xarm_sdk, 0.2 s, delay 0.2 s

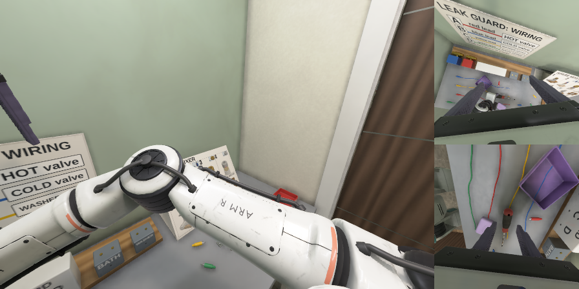R 418 62 88, -2 -27 -96, 100 -5 0, 56. L 567 64 459, 31 -8 -95, 33 -93 18, 128. Base. Camera 136 -66 554, 66 -67 -33, -71 -70 0
right.set_servo_cartesian([417.9, 62.3, 88.3, -179.8, 15.8, 87.3])
right.set_gripper_position(373)
left.set_servo_cartesian([567.4, 64.0, 458.9, 169.0, -14.9, 22.4])
left.set_gripper_position(850)
base.move(0.0, 0.0, 0.0)

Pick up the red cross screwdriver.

right.set_servo_cartesian([421.1, 67.4, 84.3, -180.2, 16.1, 87.0])
left.set_servo_cartesian([567.0, 63.4, 459.2, 169.0, -14.9, 22.4])
